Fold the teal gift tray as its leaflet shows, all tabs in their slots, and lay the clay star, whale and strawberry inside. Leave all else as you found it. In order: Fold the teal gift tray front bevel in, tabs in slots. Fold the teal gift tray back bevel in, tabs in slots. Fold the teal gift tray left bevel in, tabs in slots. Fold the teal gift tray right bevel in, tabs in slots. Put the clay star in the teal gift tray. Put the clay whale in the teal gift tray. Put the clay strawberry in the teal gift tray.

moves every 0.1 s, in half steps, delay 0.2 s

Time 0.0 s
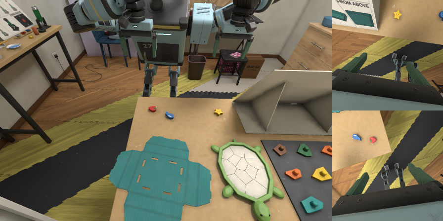C544 R476572403499600499401499512110e412546435 L570574409500600499401500512110e619526469

hold
E490507
E465525
E433547
E408564
E402568
E417558
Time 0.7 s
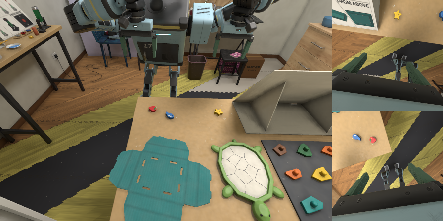C544 R476572403499600499401499512110e412546435 L570574409500600499401500512110e619526469

E448537
hold
hold
hold
hold
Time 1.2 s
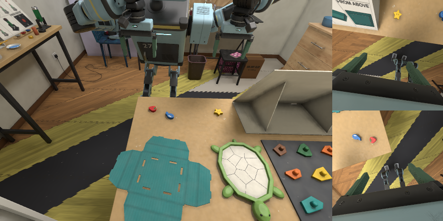C544 R476572403499600499401499512110e412546435 L570574409500600499401500512110e619526469

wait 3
B502498503
B505494508
B509489513
B513485517
B517481522
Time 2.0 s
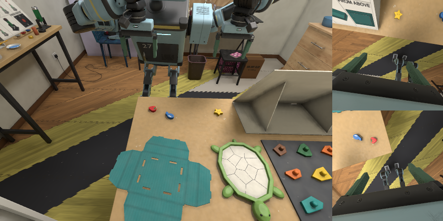C544 R476572401499600499401499510110e412546433 L570574410500600499401500510110e619526469

B520478527
B523475531
B525472535
B528470538
B530468540
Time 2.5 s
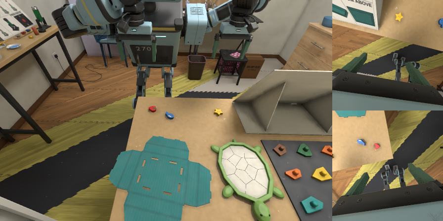C544 R476572391499600499400499501110e409546418 L568574408500600499400500501110e612526472

B531466542
B533464545
B534463546
B534463546
B534464546
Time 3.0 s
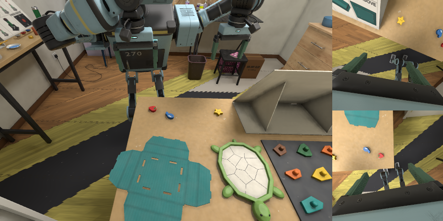C544 R478572374499600499401499485110e408546391 L566574406500600499401500485110e600526476

B534464545
B533465544
B531466542
B529468540
B527470538
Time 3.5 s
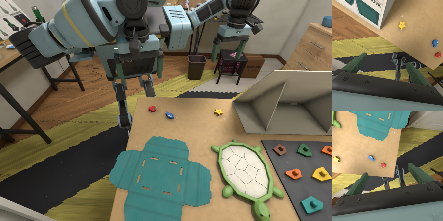C544 R483572357500600499405499468110e411546361 L565574403500600499405500468110e586526478

B525472535
B522475530
B519479526
B516482522
B513486518
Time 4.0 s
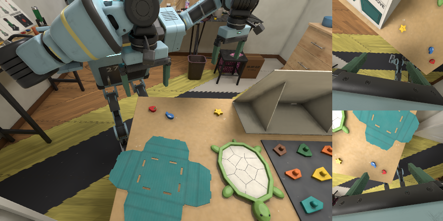C544 R489572343500600499410499455110e419546336 L564574401500600500410500455110e573526478

B509490512
B505494507
hold
hold
hold
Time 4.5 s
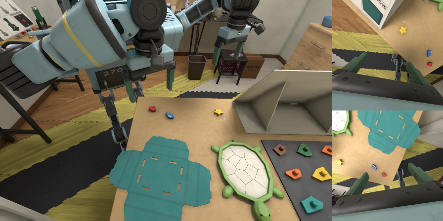C544 R492572340500600499412499452110e421546329 L564574400500600500412500452110e570526477

hold
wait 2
L502500501
L504500505500498500500
L509500509499494502500
L511500513497492501500
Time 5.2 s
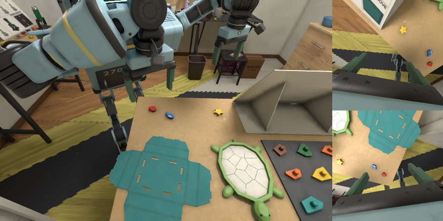C544 R492572340500600499412499452110e421546329 L564574400500600500412500452110e570526477

L514500517497490501500e498506520
L516500520497488501500e498506524
L517502523496486503500e501514528
L520504525496484503500e501518530
L521506528497482505500e501520532
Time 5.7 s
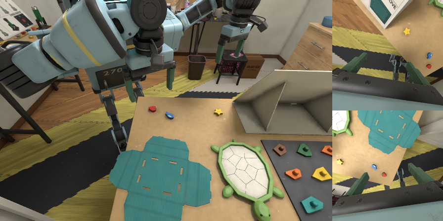C544 R492572340500600499412499452110e421546329 L568574405499600497417498444110e570528482

L520506529497482505500e501524535
L519510531496482507500e503532536
L518514530495480509500e503536536
L517518528495480509500e504540534
L513522526495480509500e505544532
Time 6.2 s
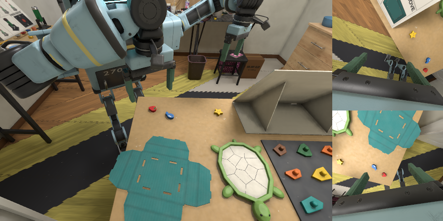C544 R492572340500600499412499452110e421546329 L574576413494599492430490429110e571537493

L509524521494482511500e505548528
L505528516495484513500e506550522
L500530512497484514500e509556516
L495532504497486514500e510558510
L490534497497490514500
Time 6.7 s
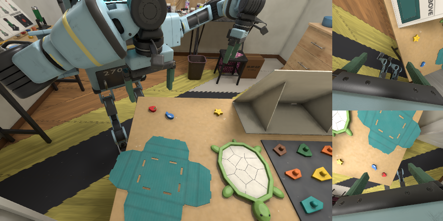C544 R492572340500600499412499452110e421546329 L576583419486598486443480420110e572548500

L484532491497492514500e513560493
L479530484497494514500e515560490
L475530475497496514500
L471526470499500513500e518554467
L466522466501502510500e519552458
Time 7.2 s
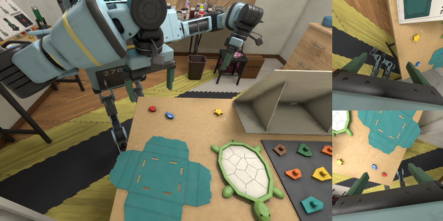C544 R492572340500600499412499452110e421546329 L572592416473594480454469417110e576566498

L462518461501504507500e517542452
L459514459502506505500e517532445
L458508456503506504500e516526442
L456504455504508502500e514516437
L454502459503510499500e511510438
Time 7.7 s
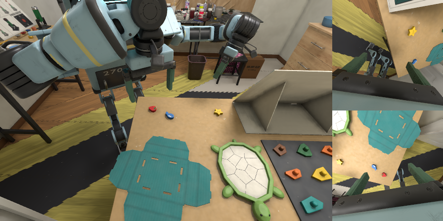C544 R492572340500600499412499452110e421546329 L563596406466592483454467418110e580576488

L454498459505510496500e511502438
L455496462504510493500e509494434
L458492465505510491500e506488435
L460492469504510489500e503482440
L463490473505508487500e501476444
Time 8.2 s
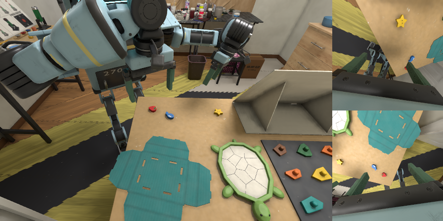C544 R492572340500600499412499452110e421546329 L551596395468594489446472421110e583578470

L465490476505508487500e499472447
L469490478504506484500e497468451
L472490480502506483500e496468454
L475490484502506485500e494468460
L480490487503504486500e494470465
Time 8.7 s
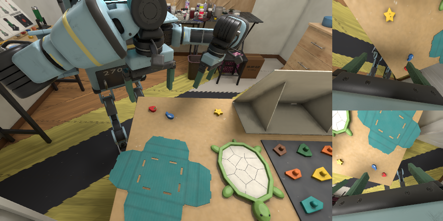C544 R492572340500600499412499452110e421546329 L541593388481598496436485424110e583569453

L483490489503502486500e492468466
L485492490503502486500e494470474
L488494493501502487500e492472477
L491494495501502489500e495478484
L493494496500502491500e494484485
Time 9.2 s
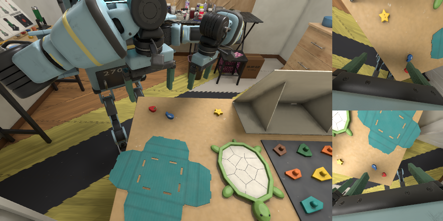C544 R492572340500600499412499452110e421546329 L536591385494600499433496426110e581561444

L496496495501502494500e495488488
L496498498500500496500e497490494
L498498499499500497500e497494496
Le500498500
hold
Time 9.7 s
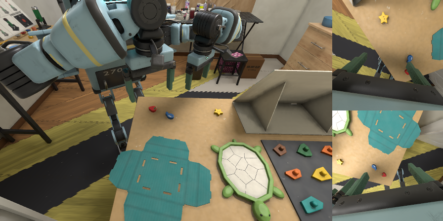C544 R492572340500600499412499452110e421546329 L535590384500600499432500426110e580558442

hold
hold
R501508489503504499500e492498498
R503518479505512498490e486492497
R504526468511522497500e478490495
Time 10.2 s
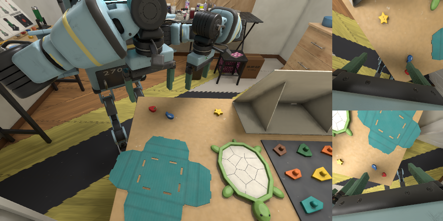C544 R492572340500600499412500452110e421546329 L535590384500600499432500427110e580558442

R504530463516530495481e474494493 L497500496500498500492
R506532460520534493500e476508489 L487510479500494500500e492482482
R506534460518534492486 L473518458501488498474e485476462
R504534459517534494500 L461526438500484500500e476488439
R503534461519534494486 L451532427500480500462
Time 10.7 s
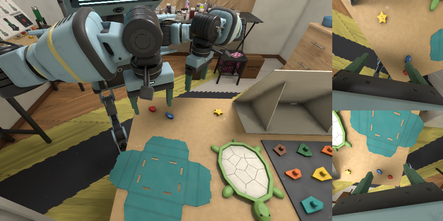C544 R493580331505599512404508475078e416545327 L533592381500600499435500424095e580557440

R505532462519532494500 L448534424500478500500
R505532462517532494485 L448536424500478500462
R505534462517534494500 L451538423497478501500
R505534462517534494486 L451538423497478501465
R505534462517534494500 L452540426499478502500e448510433
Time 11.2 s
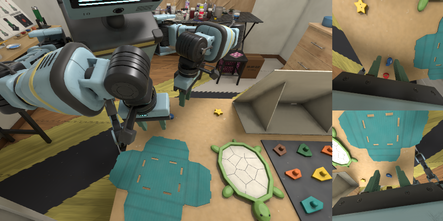C544 R494590319518595526402515511043e412556323 L519601359500600500452501412024e568557416

R505534462517534494485 L452544430500478500500
R505534462519534494500 L459550438498478499500
R505536462519534494484 L469552453498478499500
R504536463517534494500 L481546472497480501500
R506536464517534494500 L493536487497484501500
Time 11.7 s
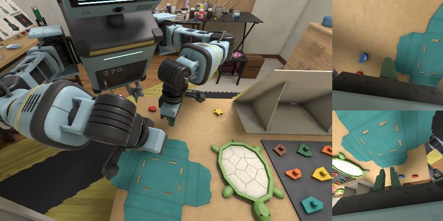C544 R496600309532588534412515544001e408564321 L508614342500600501471501404000e555562401

R505536466517534494500 L499520497
R505538466517534494500 L500506500
R504540468519534494500
R504542472519534494500
R503542479517534494500
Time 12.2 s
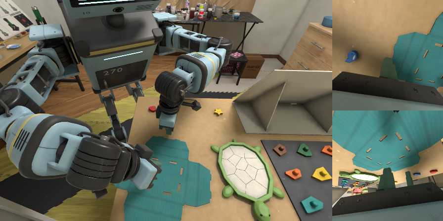C544 R497610300548580535431510572000e405573320 L507619340500600500478500402000e554565400

R501538485516532495500
R499528493512524495500
R499518497509516496500
R500510500
hold
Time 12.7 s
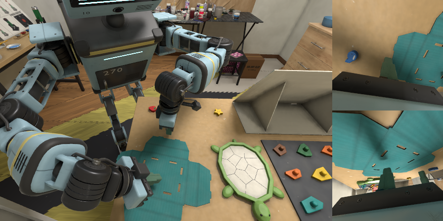C544 R497618297560574532451502587000e399579320 L507619340500600500478500402000e555565400

hold
R501514503 L501512498500498500500
R501528503 L503524499
R501534503 L502524496502498501500
R500530500 L501516494
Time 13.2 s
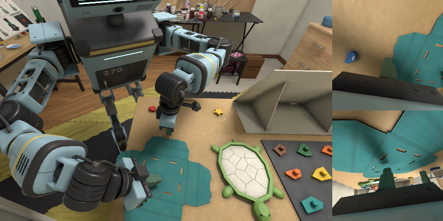C544 R497621297561573532452501588000e398581320 L507620340500600500479500402000e555565400

R500526500499500502500 L498508492
L498504487
L500500488
L499496493
L499488493
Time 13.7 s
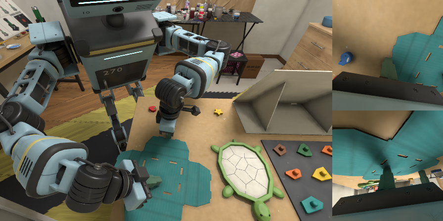C544 R497623297562572532452502588000e398583321 L507623339500600501479501402000e553568399

L500482491
L500478488e496482498
L500476488
L499474486
L498474483
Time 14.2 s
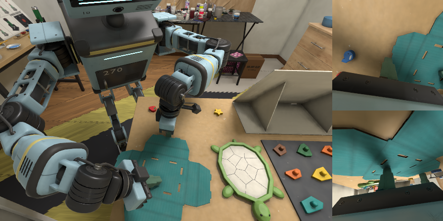C544 R497623297562572532452502588000e398583321 L506619338500600501479501402000e553566398

L497474480
L498476478
L501480487
L501484494496500500500
L499490490487500502500
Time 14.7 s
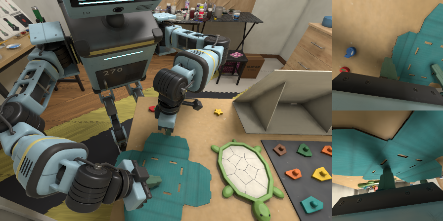C544 R497623297562572532452502588000e398583321 L506613335500600501479501402000e550562397

L498500483482500504540
L499510486479500505540
L499520493478500506540
L502530496484500505533
L502538496492500502500e511514509
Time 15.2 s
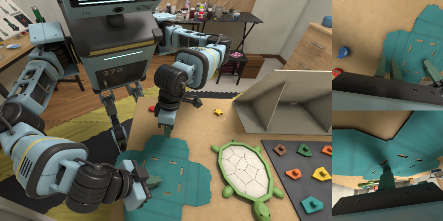C544 R497623297562572532452502588000e398583321 L505612333497599487480487403020e553562399

L500538491
L498534487
L497512485
L496484482
L497468480
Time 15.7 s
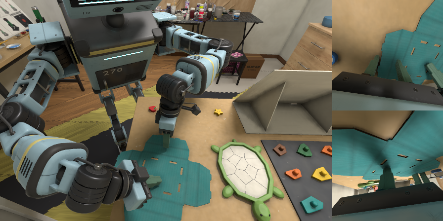C544 R497623297562572532452502588000e398583321 L505621332496598482480481404046e556567401

L497466476
L496472470500500500500
L495480468500500500500
L497494476500500500500
R501526503 L499508486497500501460
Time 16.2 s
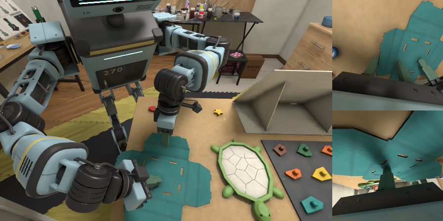C544 R497623297562572531452503588000e398583321 L504612327497599484480484403048e551563397

L499512490496500500460
L500510488496500500462
L500510491497500501500
L501506494
hold
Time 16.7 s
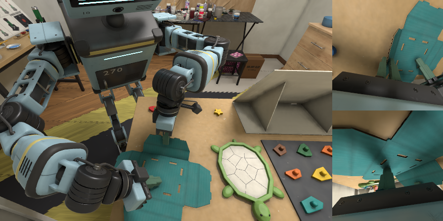C544 R497623297562572531452503588000e398583321 L504612326497599483480483404006e550563397

hold
hold
L502510501513500498500
L503516504525500496500
L503522504531500494500
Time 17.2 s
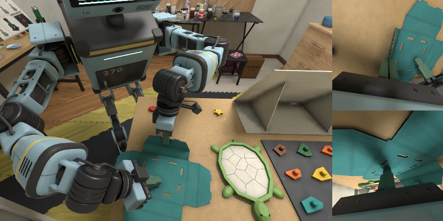C544 R497623297562572531452503588000e398583321 L504613326497599485480484403002e549563396

L503524504531500494500
L503528504528500495500
L503528504523500495540
L502522501515500497540
L501512498505500498535
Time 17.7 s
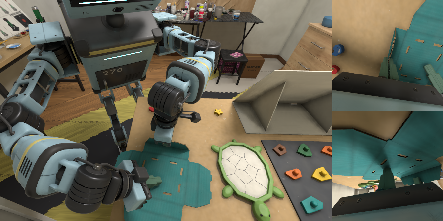C544 R497623297562572531452503588000e398583321 L504617327502600507480508402003e540564390

hold
hold
hold
L501496498499500502500
L503474504491500504500e525482514
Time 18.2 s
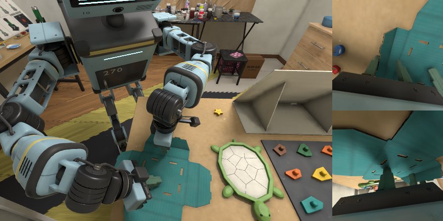C544 R497623297562572531452503588000e398583321 L504619327503599512480512403046e537565389

L505452512484500505492e543466526
L510454531485500503500
L512474548489500503500
L514498553495500502500
L512514548
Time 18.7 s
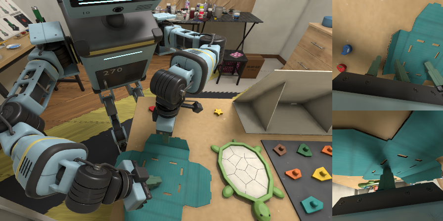C544 R497623297562572531452503588000e398583321 L505610332500600502479502402038e545560394

L508524527
L503526504
L496512482
L494494469
L492482464
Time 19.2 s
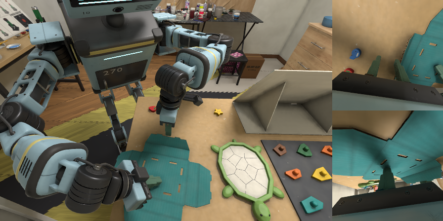C544 R497623297562572531452503588000e398583321 L507614340500600500479500402038e554562400

L493482459
L491486454
L491492454
L491500454
L491508454
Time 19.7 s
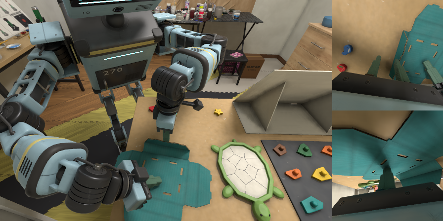C544 R497623297562572531452503588000e398583321 L505609330500600500480500402037e547561395

L491518458
L494524465
L496528475
L498528483
L499528493
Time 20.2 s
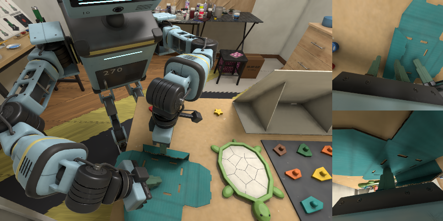C544 R497623297562572531452503588000e398583321 L503612320500600500480500402037e536562388

L501526498502500501493e500504500
L501524498e500506500
Re503500499 L501524498500500500491e500510500
L500524496
L499522493502500501485
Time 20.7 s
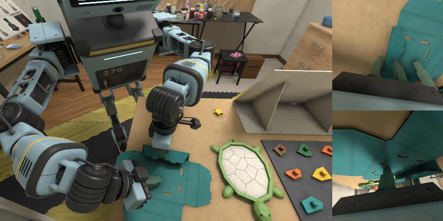C544 R497623297562572531452503588000e398583321 L502616319500600500480500402024e535564388

L499522493
hold
L501518498501500498497
hold
hold
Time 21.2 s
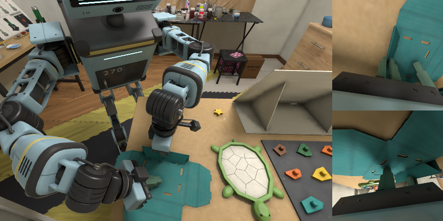C544 R497623297562572531452503588000e398582320 L502617318500600500480500402008e534565387

L501518498502500501500
L500520496
R499524502 L499520490
R499512502 L499518490
R499498502 L499514493
R500494509 L500514500
R498490515 L500514512
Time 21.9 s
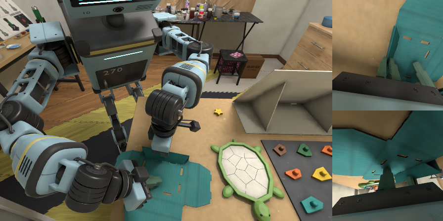C544 R497623297562572531452503588000e398582320 L502617318500600500480500402008e533565387

R497492526 L499514527
R499494536 L499514538
R499498538 L499514543
R500500537 L501514544
R499502538 L501514544
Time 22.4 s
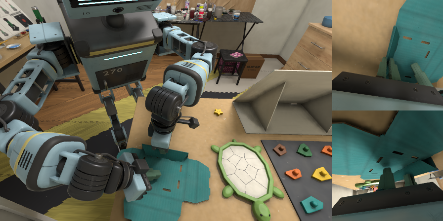C544 R497621303560573531452502588000e394581320 L502617322500600499480499402008e540565390

R498502538 L501514544e531500519
R498502538 L500514546e527498517
R498502538 L500514546
R499500538502500501500 L500514546
R499502538 L499514543
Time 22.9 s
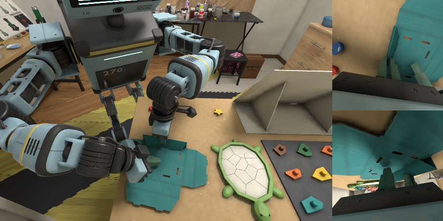C544 R496621313560573531452502588000e390581320 L501617332500600499480499402008e547564394

R500500537 L501514544
R498502538 L500514546
R498502538 L500514546
R500500537 L499514543
R500500530 L500514537
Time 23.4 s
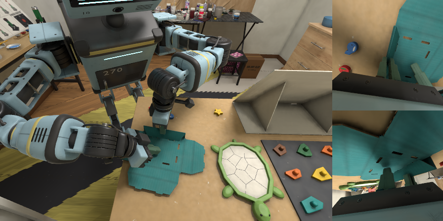C544 R496621324560573532452501588000e386581320 L501617343500600499480499402008e554564400

R500500521 L501514530
R499502511 L501514519
hold
hold
hold
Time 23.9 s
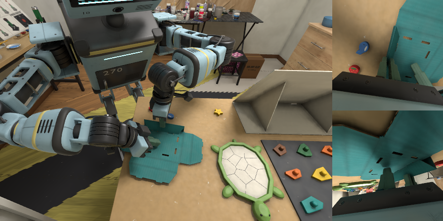C544 R496621330560573532452501588000e385580320 L501617349500600499480499402008e557564402

L502518501503500499522
L503518495
L503494495e496488498
R501498498499500502500 L500458496501502498500
R493494496498506508500 L499462497497514494500
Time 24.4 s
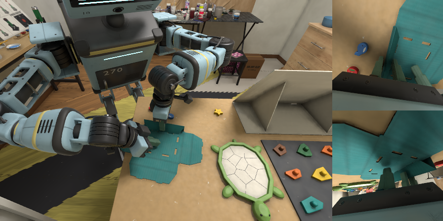C544 R496621330560573532452501588000e385581320 L501619348500600500480500402030e556565402

R482492490498514515500 L498488495492526489496
R476494482498516517500 L498500492491532488500
R474496477497516519500e492466498 L497502489491532488495
R473496474498516520500e496466498 L498502487491532488500
R475494470498516520500 L498502487489532487496
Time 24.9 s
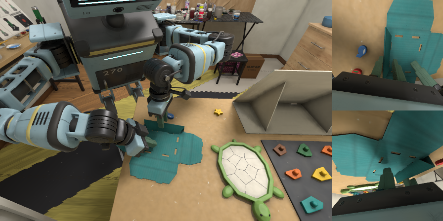C544 R492620327555580525461498592000e385576320 L501613347507600494461497408021e554560401

R479498468498516520500 L497502489489532487500
R483498465497516519500 L497502489491532488495
R485498465497516519500 L497504489491532488500
R488498464497516519500 L498504487489532487497e499486502
R492500461498516520500 L498502487490532485500e499486502
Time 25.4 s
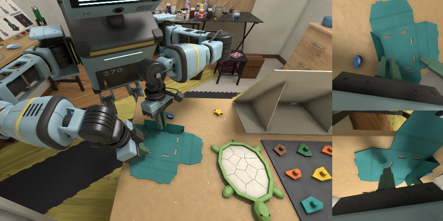C544 R486619318543589516476495597000e385569319 L500614344515597481435495424012e553559400

R493500462499516518500 L500502488492532486500
R498500462498516517500 L499506490491532488500
R501500462497518519500 L499506490491532488492
R503498461497516519500 L497504489491532488500
R505500462497516519500 L497506489489532487500
